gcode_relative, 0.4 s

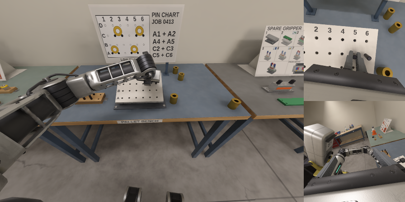R 379 -107 520, -31 94 -16, 95 28 -15, 110. L 606 73 117, 65 4 -76, -1 -100 -5, 11. Base. Head 6 44. Camera 121 8 435, 71 7 -70, 10 -99 0

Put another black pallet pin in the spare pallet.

T2 G91 G1 X0.0 Y-0.1 Z0.0 A0.4 B-0.2 C0.4 S24.6
